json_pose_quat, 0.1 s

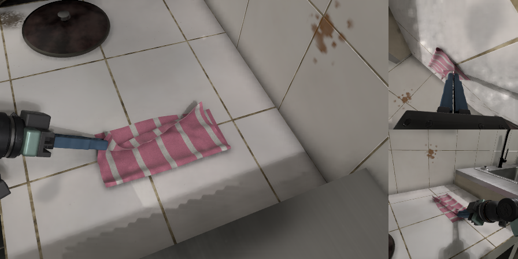R 494 -25 29, 81 -1 -58, -37 76 -53, 2. Camera 487 -367 559, 28 49 -83, 92 -39 9
{"arm": {"position": [0.494, -0.025, 0.029], "rotation": [0.429, -0.303, 0.836, -0.162], "gripper": 0.002}}

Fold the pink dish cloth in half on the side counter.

{"arm": {"position": [0.494, -0.024, 0.027], "rotation": [0.428, -0.345, 0.813, -0.189], "gripper": 0.000}}
